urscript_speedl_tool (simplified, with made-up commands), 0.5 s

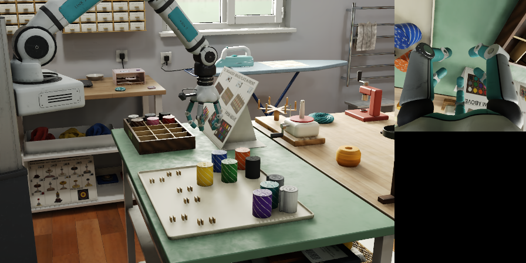R 25 467 1670, 0 100 0, 34 0 94, 62, tips 0 -39 146, 37 -12 147, 23 31 147, -23 32 147, -37 -12 146. Base. Camera 1396, 0 28 96, 100 1 0

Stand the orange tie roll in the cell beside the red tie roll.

speedl(in_tool([-0.212, -0.095, 0.011, 0.00, 0.00, 0.28]), a=5)
rq_move(155)
set_thumb([0.000, 0.000, 0.000])
set_index([0.000, 0.000, 0.000])
set_middle([0.000, 0.000, 0.000])
set_ring([0.000, 0.000, 0.000])
set_little([0.000, 0.000, 0.000])
set_base([0.000, 0.000, 0.000])
